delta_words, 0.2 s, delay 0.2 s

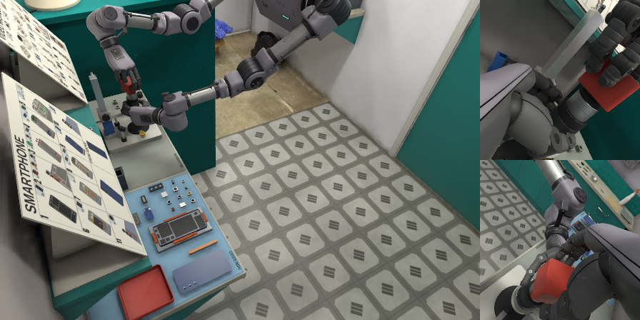R -379 759 1082, -3 100 0, 71 2 -70, 67, tips 15 7 124, 25 91 125, 5 87 125, -11 40 66, -27 37 59. L -378 850 1074, -47 23 85, 88 2 48, 37, tips 15 -22 124, 23 -74 125, 5 -74 125, -12 -43 56, -28 -40 51. Base. Camera 1857, 4 73 68, 100 -5 0

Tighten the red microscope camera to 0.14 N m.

R up 1 ccw 14 close 14t500507500i499491500m500492500r500500500l500500500 L right 0 tipaway 0 close 15t502471491i501513498m498516495r500500500l500500500 B500500500
